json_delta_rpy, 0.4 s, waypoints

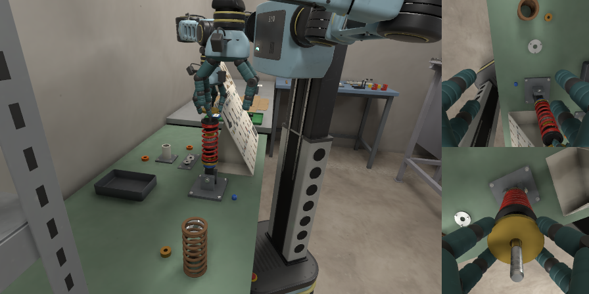R 340 83 302, 0 -1 -100, -79 -61 1, 37, tips 19 -26 130, 19 27 130, -19 28 131, -19 -27 131. L 378 341 393, 0 0 -100, 84 -55 0, 77, tips 19 47 131, 19 -47 131, -19 -47 131, -19 47 131. Base. Camera 550 828 511, -29 -87 -40, -95 31 3

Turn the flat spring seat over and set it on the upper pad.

{"right": {"position": {"x": -0.5, "y": -0.5, "z": -27.1}, "rotation": {"roll": 0.1, "pitch": -0.1, "yaw": 0.0}, "grip": 0.20, "thumb": {"thumb_x": -1.2, "thumb_y": 20.3, "thumb_z": -6.2}, "index": {"index_x": 3.0, "index_y": -34.7, "index_z": -15.9}, "middle": {"middle_x": 4.0, "middle_y": -35.1, "middle_z": -15.0}, "ring": {"ring_x": 4.0, "ring_y": 34.0, "ring_z": -16.0}}, "left": {"position": {"x": 0.2, "y": -0.8, "z": 0.2}, "rotation": {"roll": -0.1, "pitch": 0.0, "yaw": 0.0}, "thumb": {"thumb_x": 0.0, "thumb_y": -0.3, "thumb_z": -0.1}, "index": {"index_x": 0.0, "index_y": -0.3, "index_z": 0.0}, "middle": {"middle_x": 0.0, "middle_y": -0.3, "middle_z": 0.0}, "ring": {"ring_x": 0.0, "ring_y": 0.3, "ring_z": 0.0}}, "base": {"forward": 0.1, "left": 0.4, "turn_left": 0.0}}
